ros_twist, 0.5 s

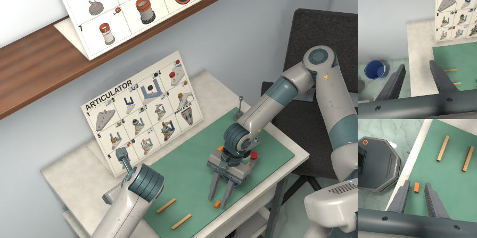R 465 -171 50, 0 38 -93, 100 0 0, 38. L 616 117 343, 55 -12 -83, -22 -98 0, 60. Camera 38 586 1522, 39 -51 -77, -81 -59 -2

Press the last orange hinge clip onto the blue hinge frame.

right_twist: {linear: {x: 0.000, y: 0.001, z: -0.013}, angular: {x: 0.00, y: 0.00, z: 0.00}}
right_gripper: {position: 0.038}
left_twist: {linear: {x: 0.000, y: 0.000, z: 0.000}, angular: {x: 0.00, y: 0.00, z: 0.00}}
left_gripper: {position: 0.060}
